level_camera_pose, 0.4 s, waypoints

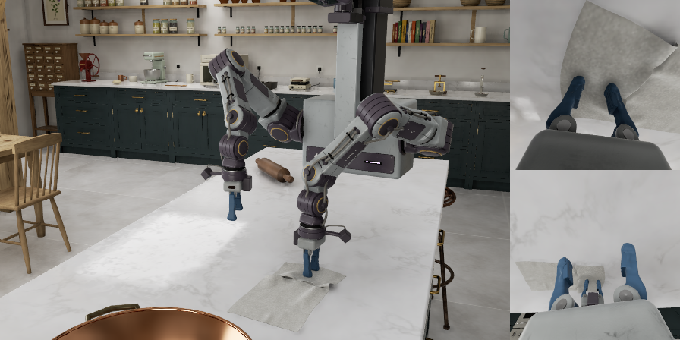R -55 466 1413, 1 100 0, 17 0 99, 72. L 143 588 1312, 0 100 0, -49 0 -87, 30. Base. Camera 1524, 0 24 97, 100 0 0
R486616603501600500517500599072 L536647578500600500451500413030 B500500500

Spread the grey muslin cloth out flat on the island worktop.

L536648578500600500451500413030 B419500501
